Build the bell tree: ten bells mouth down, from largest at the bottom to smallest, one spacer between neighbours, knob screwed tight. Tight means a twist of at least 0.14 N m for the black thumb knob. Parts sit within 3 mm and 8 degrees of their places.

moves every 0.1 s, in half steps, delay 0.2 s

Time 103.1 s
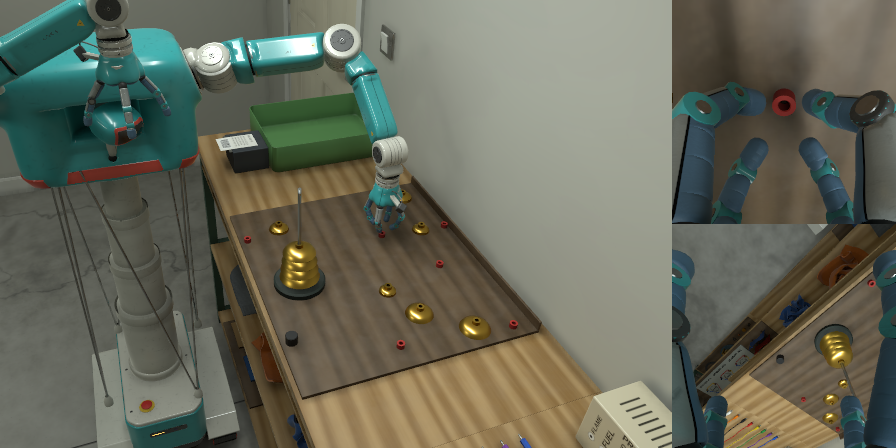C536 R404635514500600500594500534126t500427623i572500623m500572623r428500623e341613499 L538735568500600500458500409036t500525623i525500623m500475623r476500623e507636616

hold
L499506502
L499524502
L499530502
L501522502e502508484
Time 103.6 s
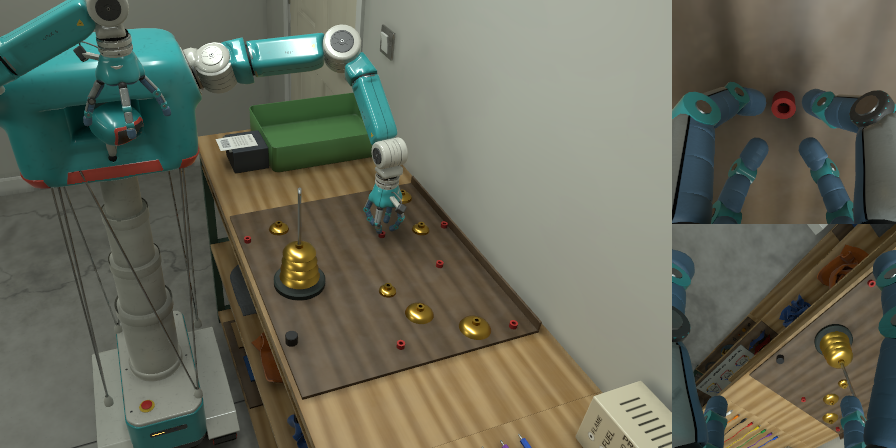C536 R404635514500600500594500534126t500427623i572500623m500572623r428500623e341613499 L538736568500600500458500409036t500525623i525500623m500475623r476500623e508637615

L499512502
hold
hold
L501496502
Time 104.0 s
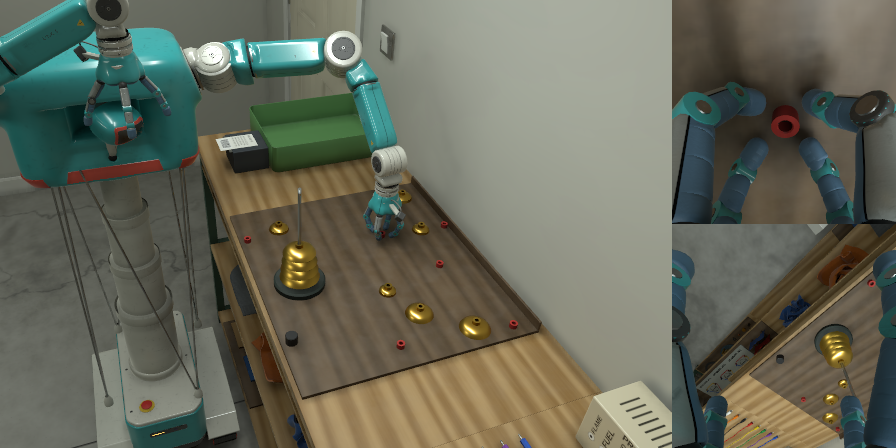C536 R404635514500600500594500534126t500427623i572500623m500572623r428500623e341613498 L538742568500600500458500409036t500525623i525500623m500475623r476500623e508639612

hold
Lt500494500i495500500m500506500r504500500
L499498502
Lt500494500i495500500m500506500r504500500
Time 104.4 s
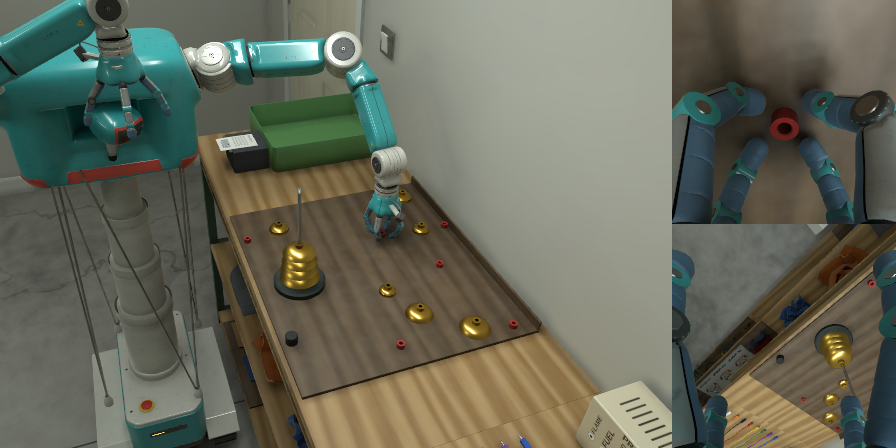C536 R404635514500600500594500534126t500427623i572500623m500572623r428500623e341613498 L538742568500600500458500409036t500525623i525500623m500475623r476500623e508639612

Lt500494500i495500500m500506500r504500500
L500496500t500494500i495500500m500506500r504500500
Lt500494500i495500500m500506500r505500500
L502498501t500494499i495500500m500506499r505500500
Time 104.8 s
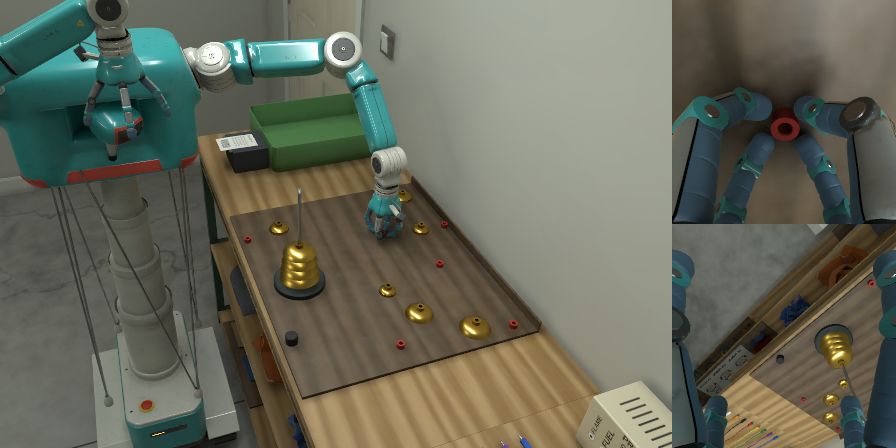C536 R404635514500600500594500534126t500427623i572500623m500572623r428500623e341613498 L538742568500600500458500409022t500517624i519500623m500482624r480500623e508639612

Lt500497499i495500500m500502499r505500500
L499498502t500500499i494500500r505500500
Lt500498499i498500499m500503499r501500500
Lt500494498i494500497m500508497r505500497
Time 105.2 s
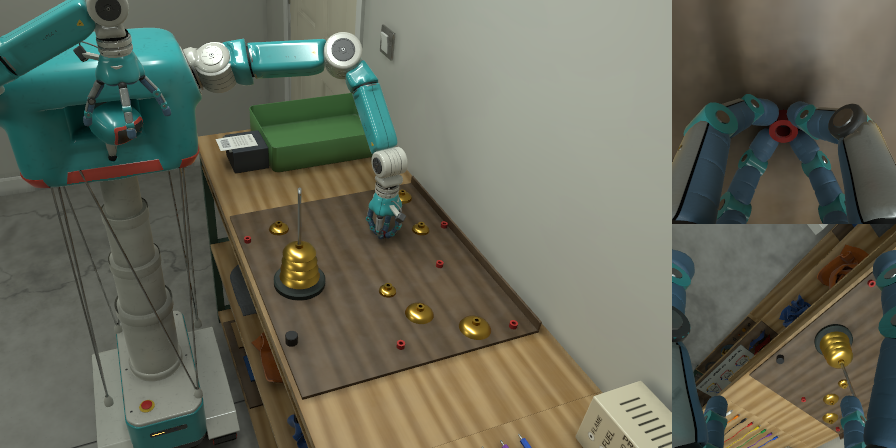C536 R404635514500600500594500534126t500427623i572500623m500572623r428500623e341613498 L539742568500600500458500409014t500512624i514500624m500485624r486500623e508639612

L499494502t500491496i489500494m500513494r510500494
L499486502t500489494i486500492m500516492r514500492
L500472500r513500493
L495454496t500490495r512500494
L487436488
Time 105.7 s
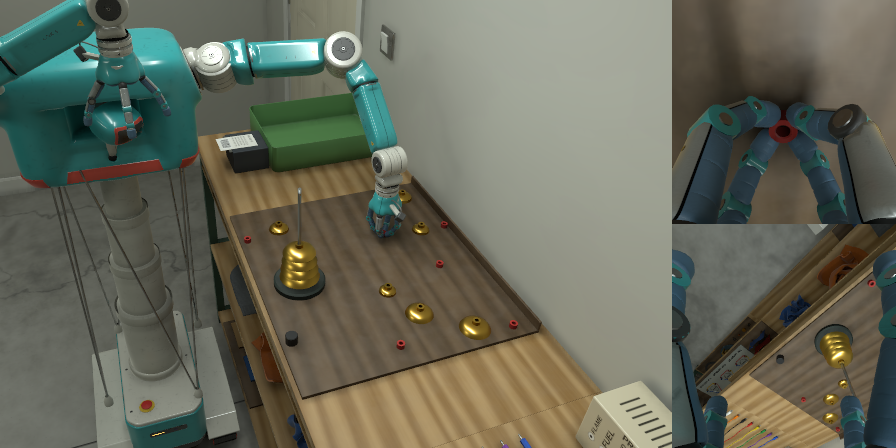C536 R404635514500600500594500534126t500427623i572500623m500572623r428500623e341613498 L539742568500600500458500409012t500511623i512500623m500486624r487500623e508639612

L475424478
L459418468
L453416460
L452418457
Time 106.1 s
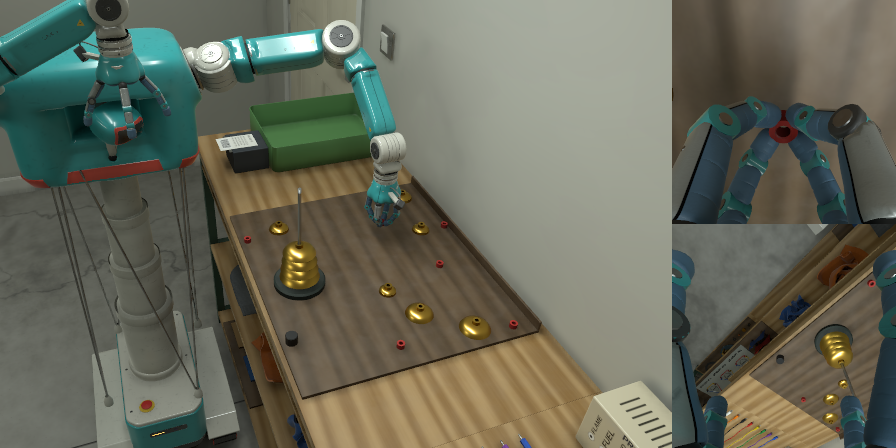C536 R404635514500600500594500534126t500427623i572500623m500572623r428500623e341613498 L536730566500600500458500409011t500511623i512500623m500486624r487500623e507633617

L452418455
L452414455
L452414457
L449416459
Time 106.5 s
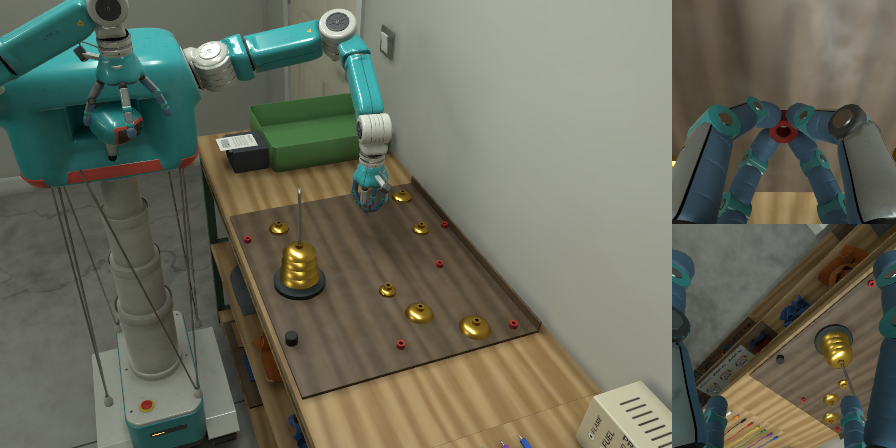C536 R404635514500600500594500534126t500427623i572500623m500572623r428500623e341613498 L526712556500600500458500409011t500511623i512500623m500486624r487500623e505628619

L449416461
L450414463
L449416461
L448416456e498482462
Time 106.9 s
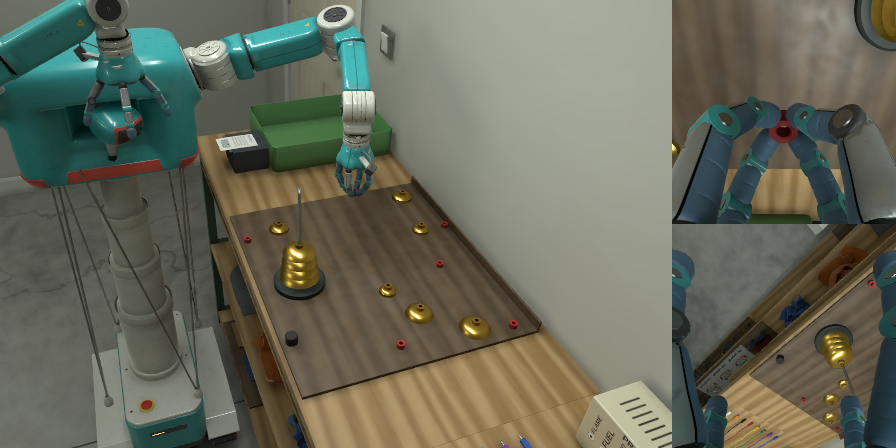C536 R404635514500600500594500534126t500427623i572500623m500572623r428500623e341613498 L515694547500600500458500409011t500511623i512500623m500486624r487500623e505625617

L445420451e497478453
L442428448e496480447
L438444447e494482440
L436462447
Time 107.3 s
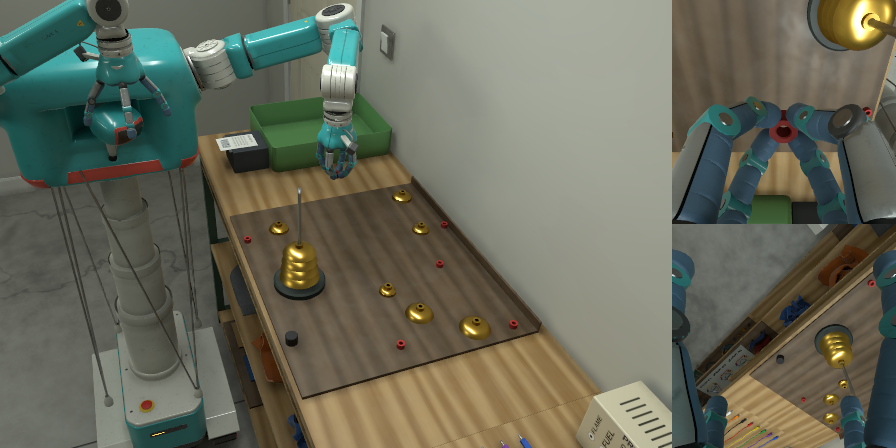C536 R404635514500600500594500534126t500427623i572500623m500572623r428500623e341613498 L504677537500600500458500409011t500511623i512500623m500487624r487500623e505621610

L439482450
L450502455
L465514469
L482518484
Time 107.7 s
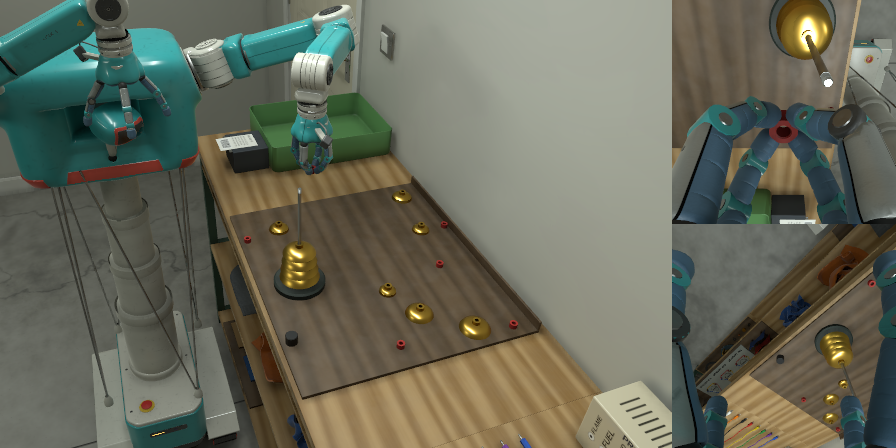C536 R404635513500600500594500534126t500427623i572500623m500572623r428500623e341613499 L491669525500600500458500409011t500511623i512500623m500487624r487500623e503618597

L493514496
hold
hold
hold
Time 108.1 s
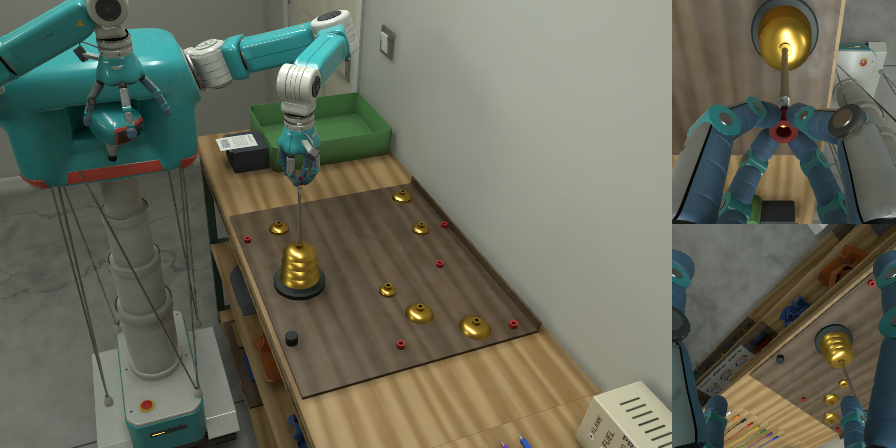C536 R404635513500600500594500534126t500427623i572500623m500572623r428500623e341613499 L486672521500600500459500409011t500511623i512500623m500487624r487500623e503619591

L500500500
L501504498
L501508498
L500508500
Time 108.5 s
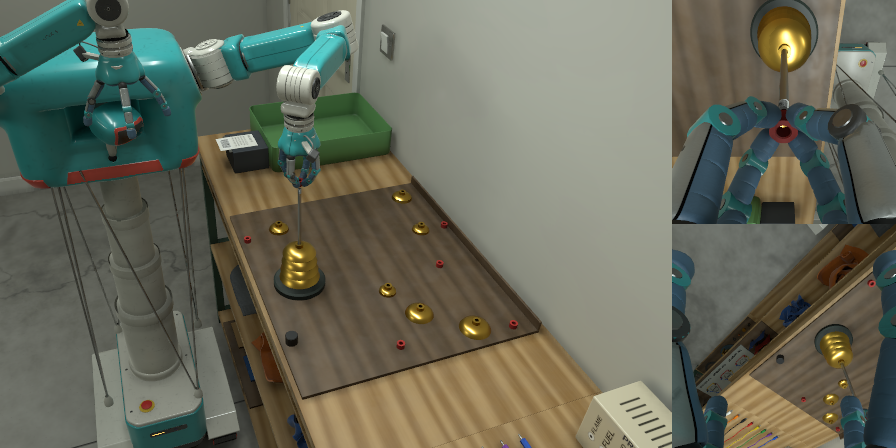C536 R404635514500600500594500534126t500427623i572500623m500572623r428500623e341613499 L486673520500600500458500409011t500511623i512500623m500487624r487500623e503619591

L499506502
L499506502
L499506502
hold
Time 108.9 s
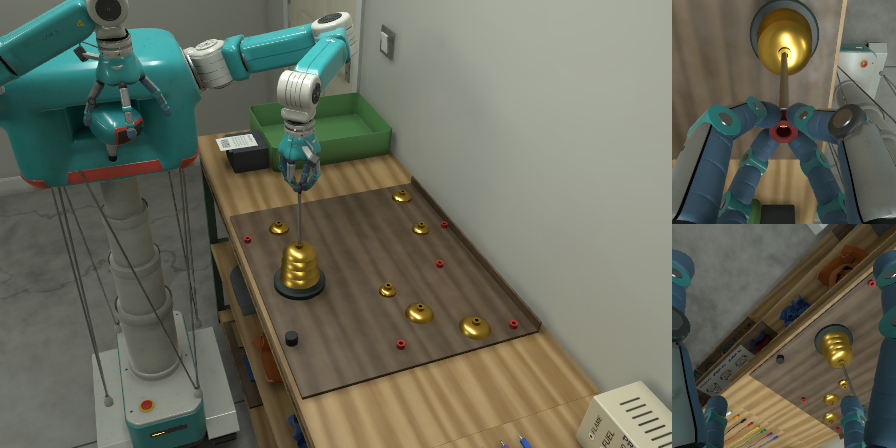C536 R404635513500600500594500534126t500427623i572500623m500572623r428500623e341613499 L486676520500600500458500409011t500511623i512500623m500487624r487500623e503620591

L499498502
hold
hold
L501506502494500515500
L503516503490500528500
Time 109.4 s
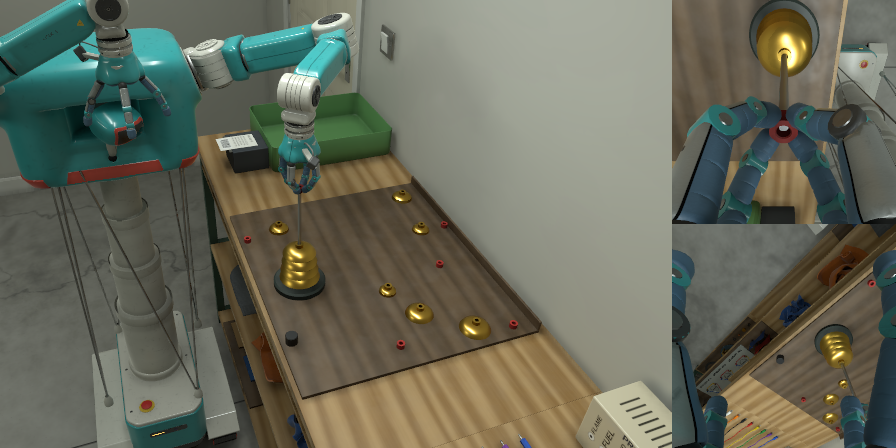C536 R404635513500600500594500534126t500427623i572500623m500572623r428500623e341613499 L486677520500600500458500409011t500511623i512500623m500487624r487500623e503621591

L505522504489500532500
L505524504489500532500
L505530504486500534500
L505538504486500534500i489500494m499515492
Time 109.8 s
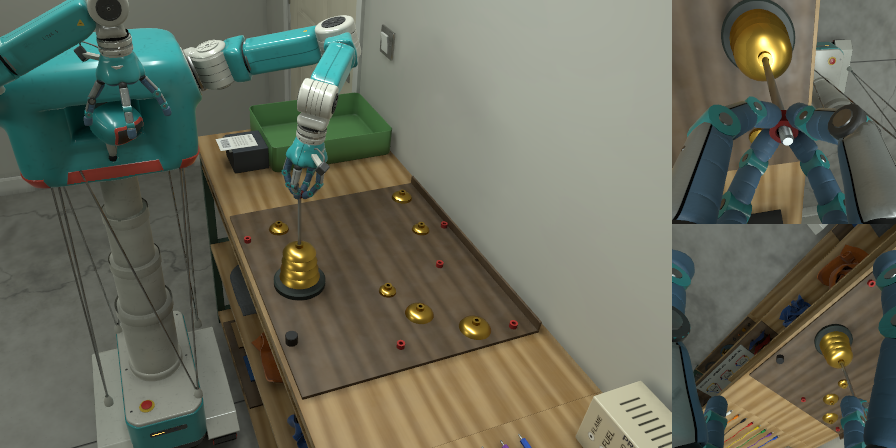C536 R404635514500600500594500534126t500427623i572500623m500572623r428500623e341613499 L486681520481598493460486410011t500512623i512500623m500487623r487500623e505624595

L505546505489500532500
L503552505489500530500t500489494m499514493
L501564504493500519500m499513494r514500493
L499576502i491501496m499513494r514501492e503522488
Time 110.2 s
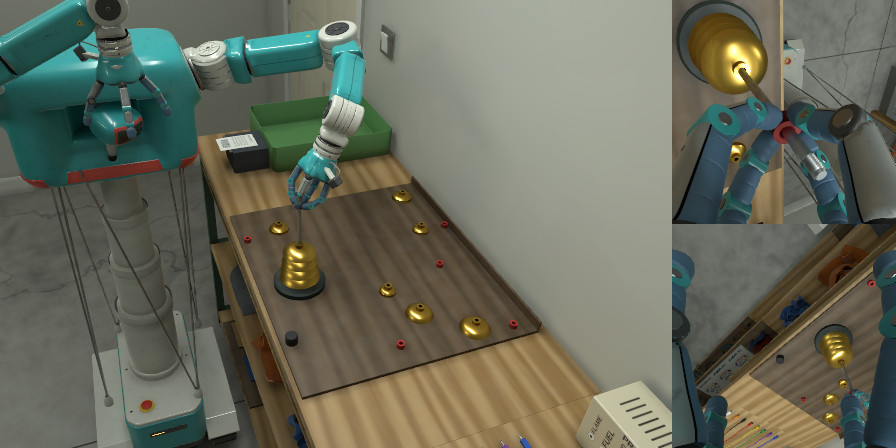C536 R404635514500600500594500534126t500427623i572500623m500572623r428500623e341613499 L487689520458589484465468412011t500512624i511500622m500488623r486500623e506629600

L498580501i491501497m499512494r515501492
L498576501i492501497m499512495r515501492
L498564501i491501496m498513494r515501491
L498548501i491501496m498513494r515501492
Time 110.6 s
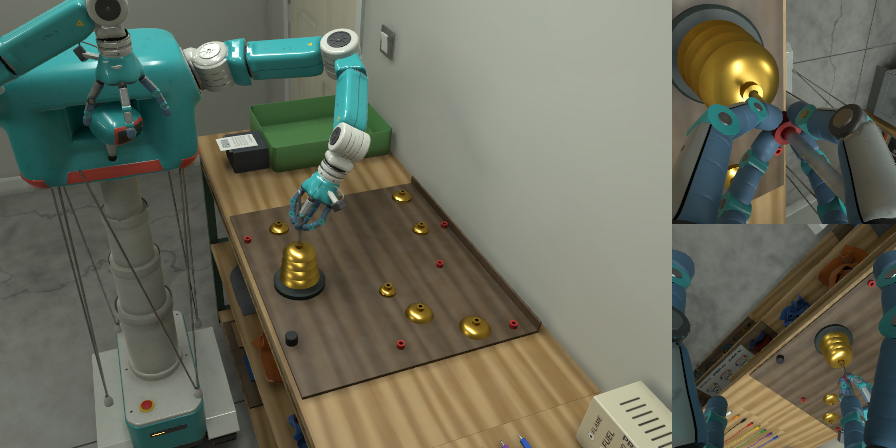C536 R404635514500600500594500534126t500427623i572500623m500572623r428500623e341613499 L487703520453587482467464412012t500512624i511500622m500487623r486500624e507634599

L498532501i491501496m498513494r515501491
L498522501i491501496m498513494r515501492
Li491501496m498512494r515501492
Li492501497m498512495r515501492
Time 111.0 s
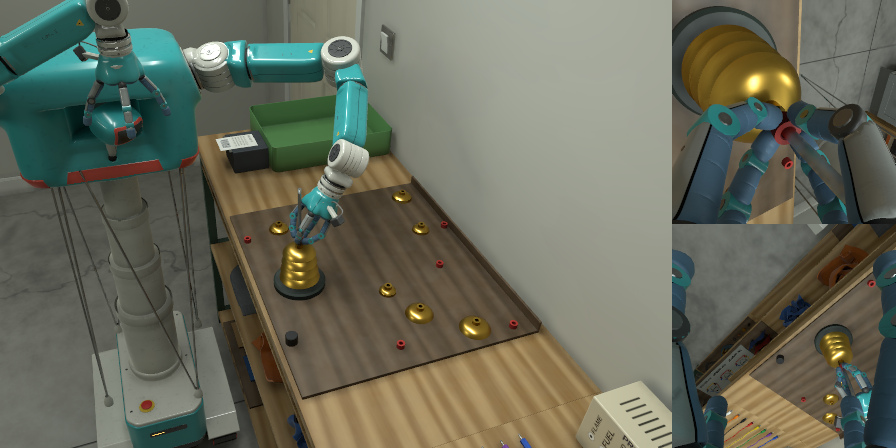C536 R404635514500600500594500534126t500427623i572500623m500572623r428500623e341613499 L487711520454587482467464413012t500512624i511500622m500487623r486500623e508638597

L498504501i492502497m498512495r515501492
Lt499488493i492502496m498512495r515502491
Lt500491495i494501497m498509496r512501494
L498502501t500497498i498500499m499503499r504500498
L498500501t500501500i501500500m500499500r499500500
Lt500502500i502500500m500498500r498500500
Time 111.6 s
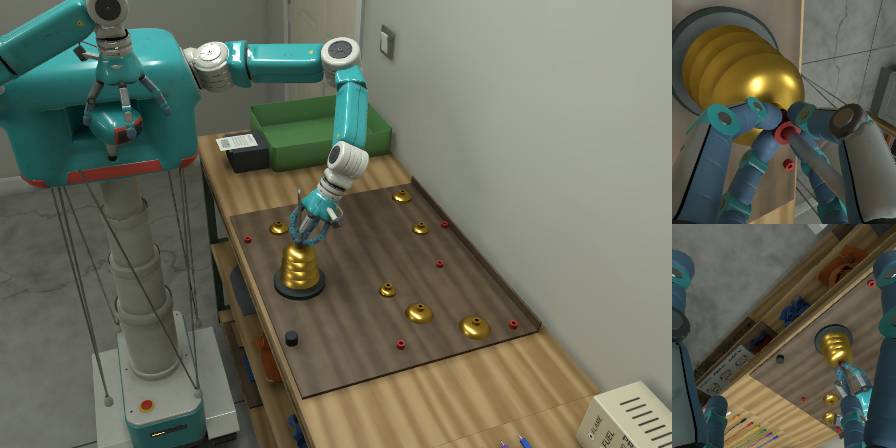C536 R404635514500600500594500534126t500427623i572500623m500572623r428500623e341613499 L487712520454587482467464412012t500513624i511500622m500487622r486500623e508638597

Lt500503500i503500500m500496500r497500500
Lt500504500i504500501m500495501r496500500
L499498502t500510499i511500500m500486501r491500499
L511490505t500508499i509500501m500484502r493500500
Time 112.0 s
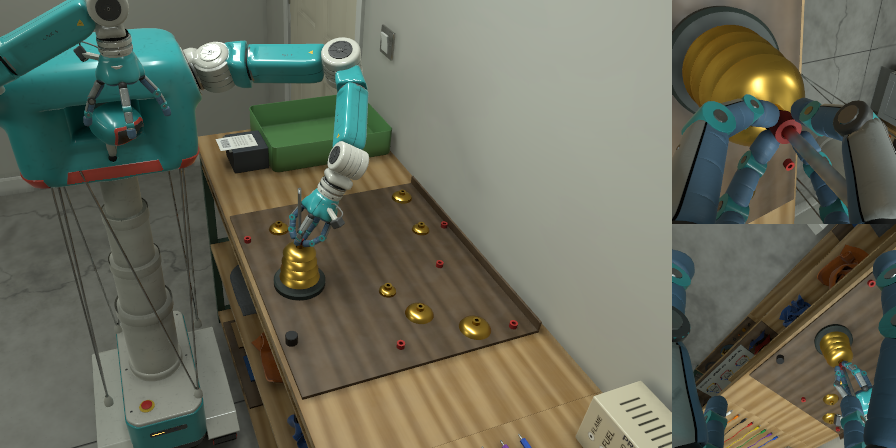C536 R404635514500600500594500534126t500427623i572500623m500572623r428500623e341613499 L487712520453587482467465412016t500516624i514500622m500486621r483500624e508638597

L524482511m500489501
L545472519501500498500i503500501m500498501r498500500
L563470526502500494500i502500500m500502500
L579478537505500489500
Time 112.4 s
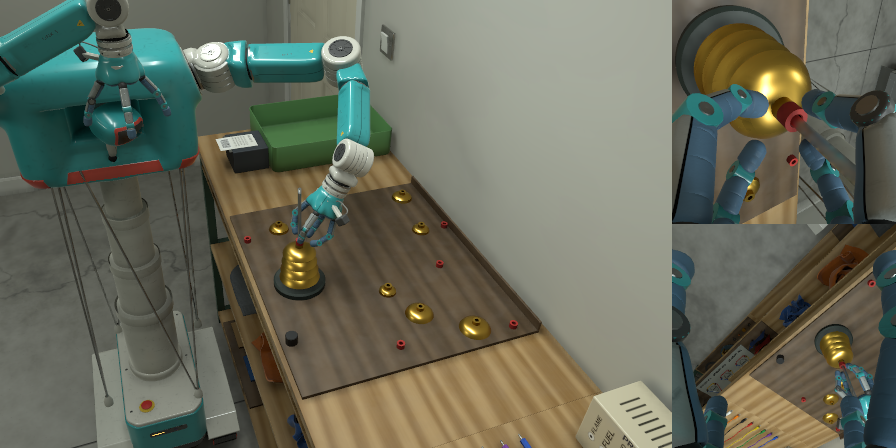C536 R404635513500600500594500534126t500427623i572500623m500572623r428500623e341613499 L490711522453587483467465412038t500525623i523500623m500473623r476500623e508638598

L584492547506500485500m500502500
L587506554507500481500
L586516556508500479500
L584518555508500479500
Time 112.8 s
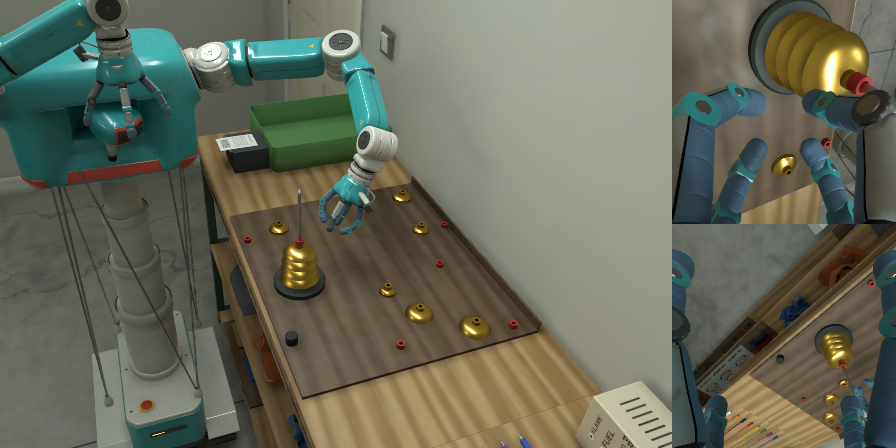C536 R404635513500600500594500534126t500427623i572500623m500572623r428500623e341613499 L508708530461591486465471411036t500525623i524500623m500475623r475500623e508636603

L584520555508500477500
L586522556508500477500e499498510
L584522557508500477500e499500510
L584524555507500477500e501502504
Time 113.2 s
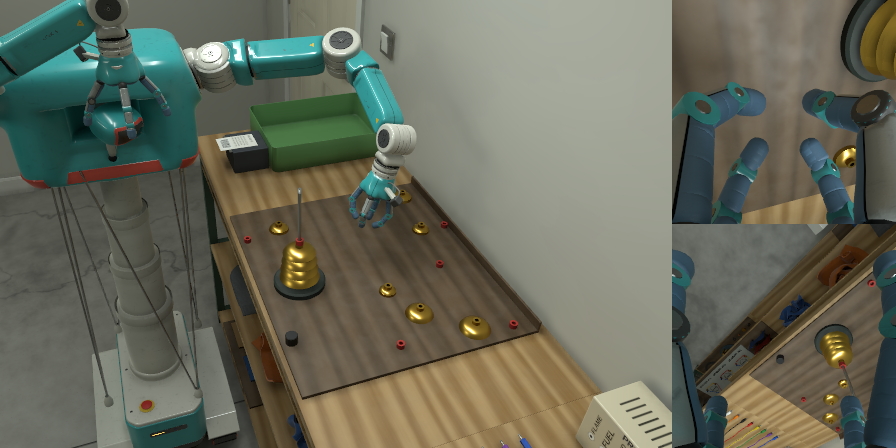C536 R404635514500600500594500534126t500427623i572500623m500572623r428500623e341613499 L527713542476597492461482410036t500525623i524500623m500476623r475500623e508636607

L582526555508500479500e500506500
L579528552507500481500e504518495
L572532547507500483500e503526497
L558536537504500487500e503524490
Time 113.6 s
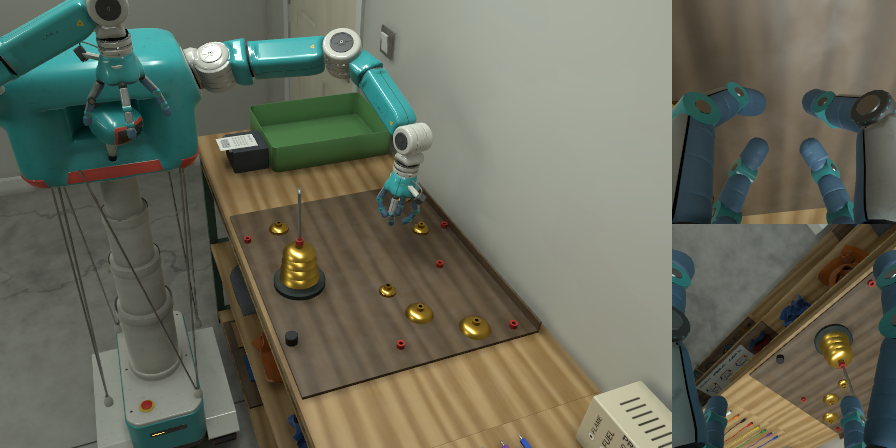C536 R404635514500600500594500534126t500427623i572500623m500572623r428500623e341613499 L546719554491600497459494409036t500525623i524500623m500476623r475500623e508636608

L542536527502500492500
L525532515
L512526508501500498500
L505514504
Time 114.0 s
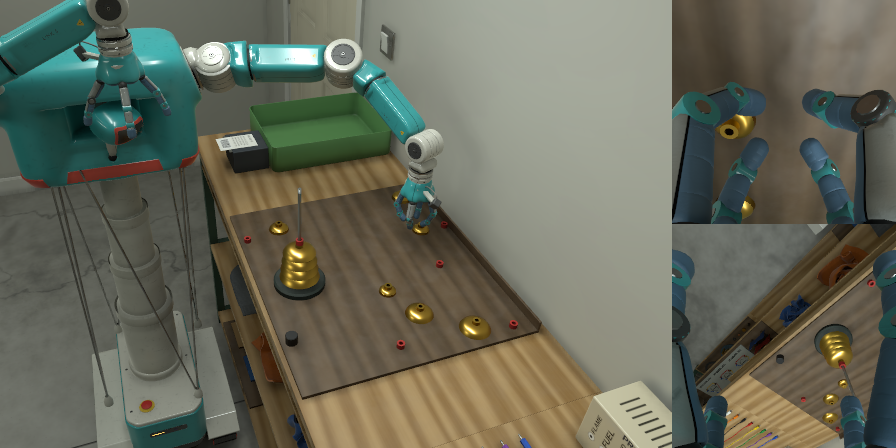C536 R404635514500600500594500534126t500427623i572500623m500572623r428500623e341613498 L557727561499600500459500409036t500525623i524500623m500476623r475500623e509642606

L500502500
hold
hold
hold
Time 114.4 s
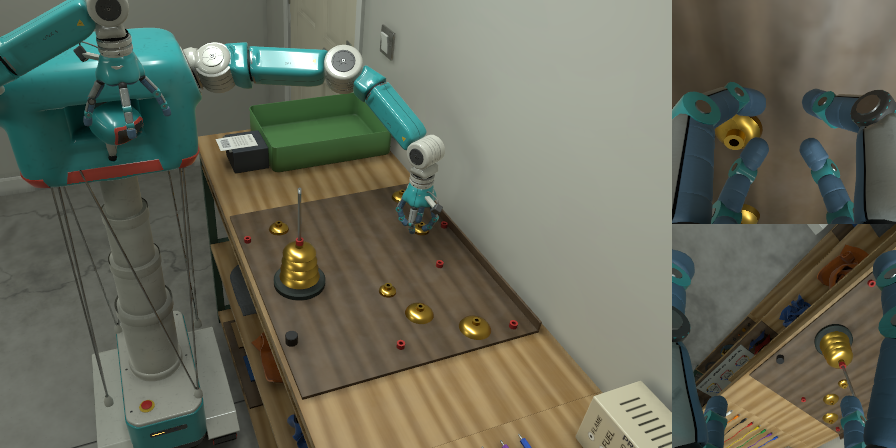C536 R404635514500600500594500534126t500427623i572500623m500572623r428500623e341613498 L558731562500600500459500409036t500525623i524500623m500476623r475500623e509645604

B506500500
B516500500
B526500500
B536500499
B546500499
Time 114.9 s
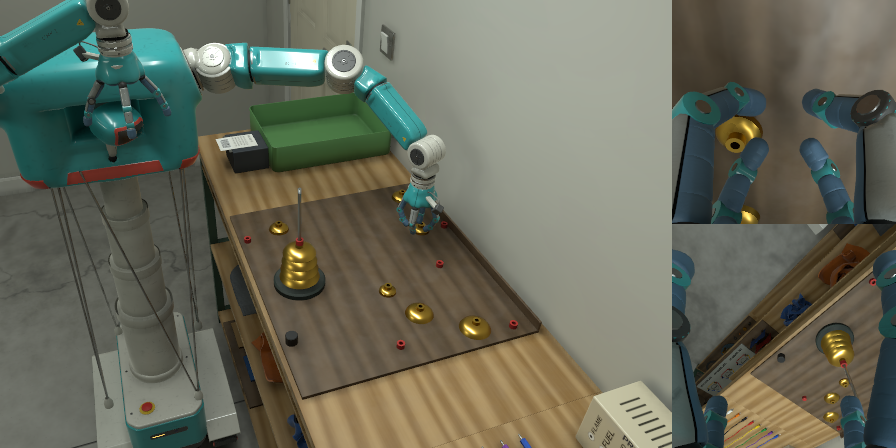C536 R404634512500600500594500534126t500427623i572500623m500572623r428500623e342613495 L559730560500600500459500409036t500525623i524500623m500476623r475500623e510645601

B554500499
B560500498
B565500498
B567500498
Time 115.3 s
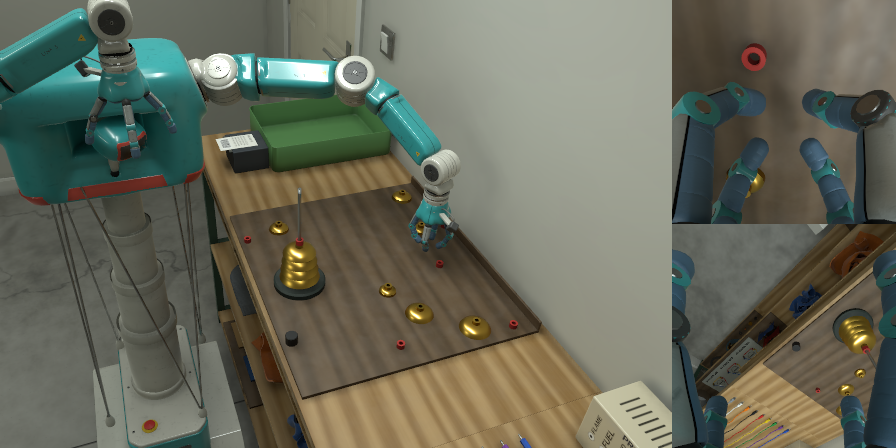C536 R411634493500600500594500534126t500427623i572500623m500572623r428500623e348613477 L566730541500600500459500409036t500525623i524500623m500476623r475500623e517645583

B566500497
B564499497
B560499498
B553499501
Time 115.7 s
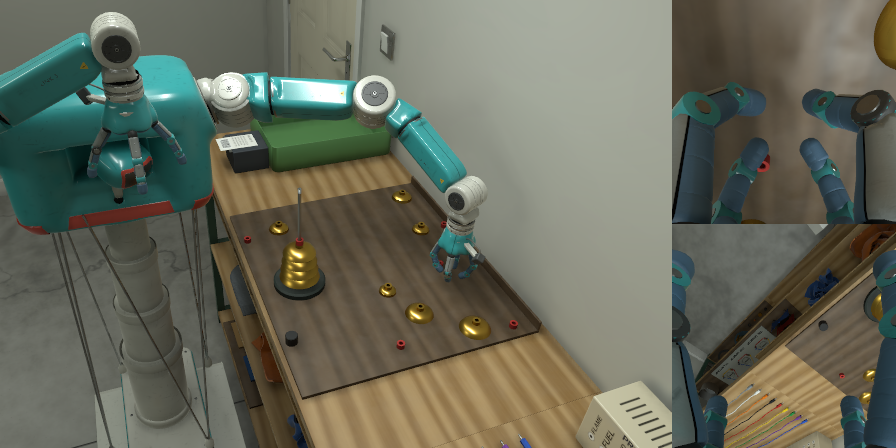C536 R421635465500600500594500534126t500427623i572500623m500572623r428500623e358613451 L576731513500600500458500409036t500525623i524500623m500476623r475500623e526645556

B545499502
B536499502
B526499502
B514499502
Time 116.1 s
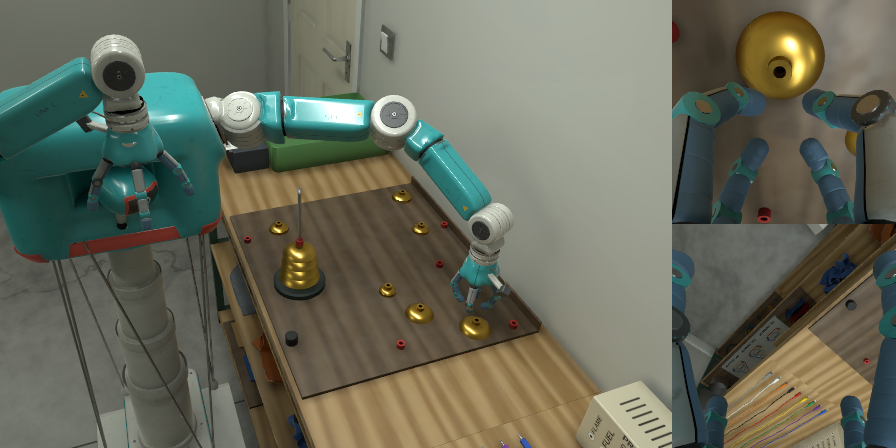C536 R428635443500600500594500533126t500427623i572500623m500572623r428500623e365613429 L583731490500600501458500409036t500525623i524500623m500476623r475500623e534645533

hold
hold
hold
hold
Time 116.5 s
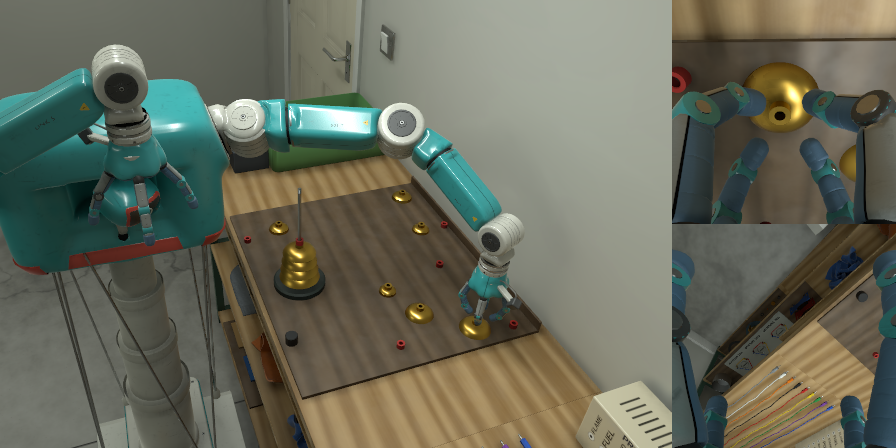C536 R431635437500600500594500533126t500427623i572500623m500572623r428500623e367613423 L586731483500600501458500409036t500525623i524500623m500476623r475500623e537645527

hold
hold
hold
hold
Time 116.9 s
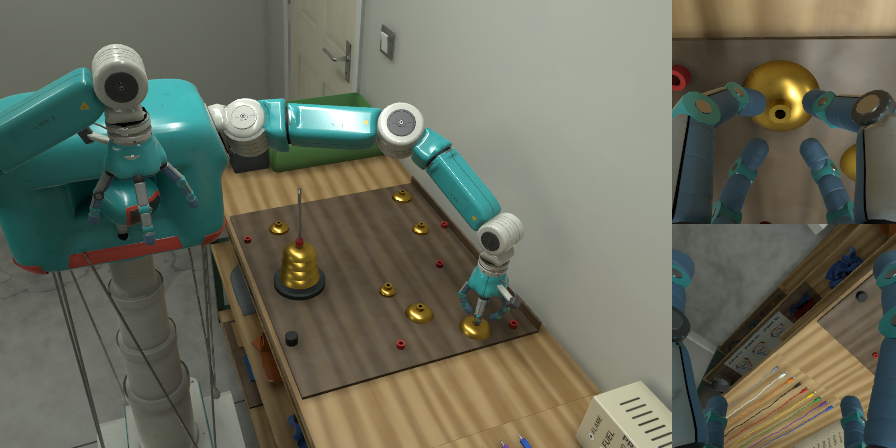C536 R431635437500600500594500533126t500427623i572500623m500572623r428500623e368613423 L586731484500600501458500409036t500525623i524500623m500476623r475500623e537645526

hold
hold
L500508508 B500500500
L500520515500498500500
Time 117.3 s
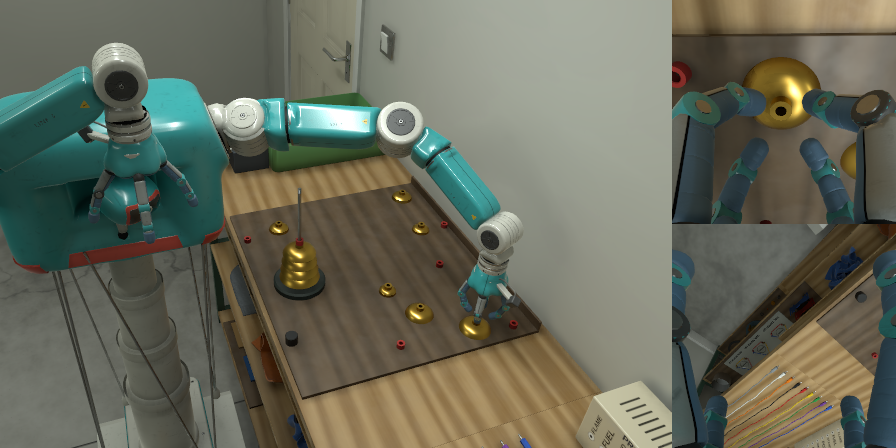C536 R431635437500600500594500533126t500427623i572500623m500572623r428500623e367613423 L586731484500600500458500409036t500525623i524500623m500476623r475500623e536645527

L501526513
L500526506
L499522504
L498516501
